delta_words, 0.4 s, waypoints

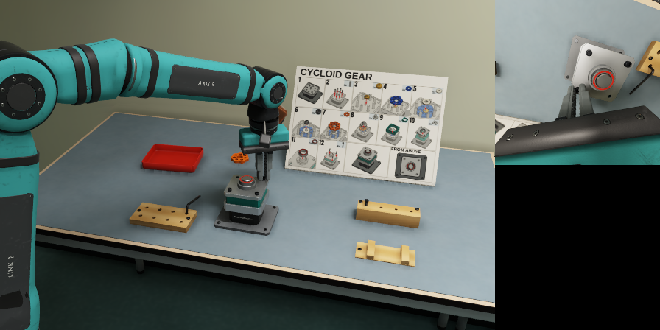R 35 635 1076, 0 100 -1, -97 0 -23, 8. Camera 749, 0 49 87, 100 1 0

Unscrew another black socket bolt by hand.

R down 1 away 2 ccw 55 tipleft 1 close 8
